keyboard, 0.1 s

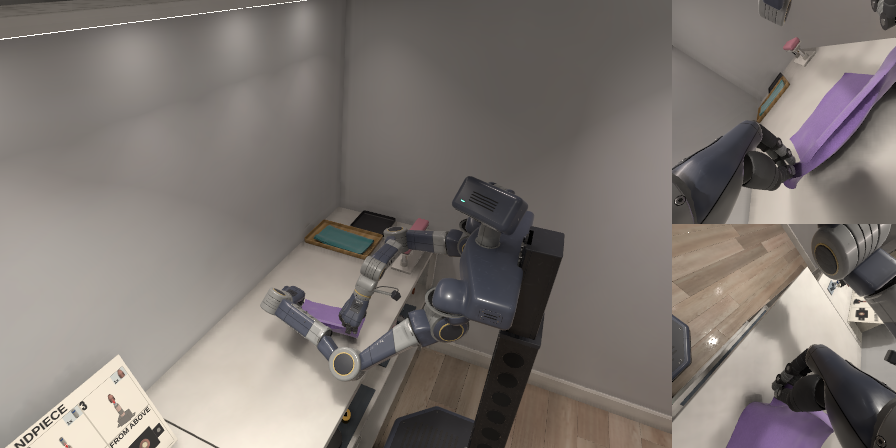R 85 1089 1143, -8 95 30, -46 23 -86, 0, tips 15 42 125, 24 48 125, 6 49 126, -11 43 56, -22 42 51. L -120 1090 1238, -9 94 33, -47 25 -85, 0, tips 16 -39 125, 24 -51 126, 6 -49 126, -10 -43 56, -22 -42 51. Base. Camera 1179, 1 51 86, 100 -2 0

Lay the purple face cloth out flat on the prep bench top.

R> a2 f7 s8 L> a3 f7 s7
